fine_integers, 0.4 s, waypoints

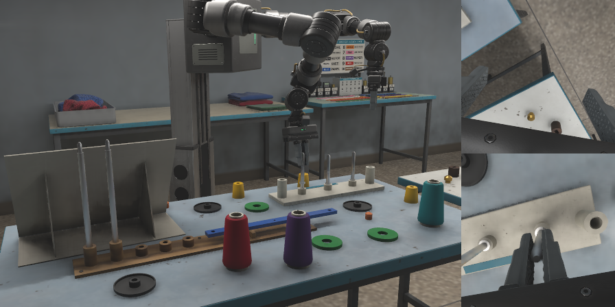R 377 -173 128, 17 -20 -97, -76 -65 0, 11. L 573 263 273, 0 0 -100, 0 100 0, 110. Camera 649 -1589 485, -34 91 -22, 94 35 -2
37667,-17302,12841,27388,-12505,3558,1065,57308,26303,27302,5,-31406,-1,11000

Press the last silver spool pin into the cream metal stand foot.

37678,-17220,12213,27391,-12505,3564,0,57335,26228,27320,13,-31407,-4,11000
